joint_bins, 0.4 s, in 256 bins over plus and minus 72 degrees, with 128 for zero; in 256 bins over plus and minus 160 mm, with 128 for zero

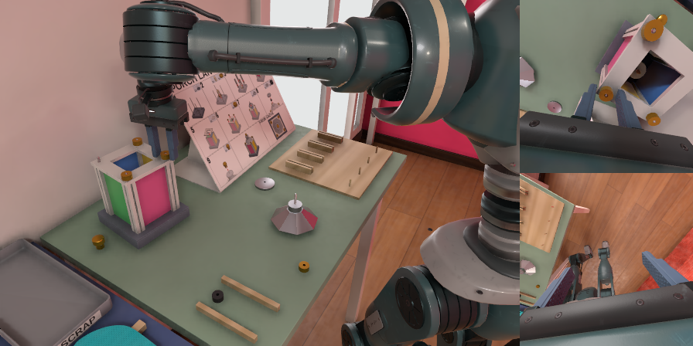R joints 92 52 -62 119 -73 115 -109, 357 -215 383, 0 0 -100, 0 -100 0, 110. L joints 42 102 -62 94 -82 71 145, 306 586 174, 0 0 -100, 47 88 0, 32. Torso joints 452. Base. Camera -458 493 614, 82 -12 -55, -15 -99 0

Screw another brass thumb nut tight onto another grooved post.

128 128 128 128 128 128 128 255 128 128 128 128 128 128 131 27 128 128 128 128
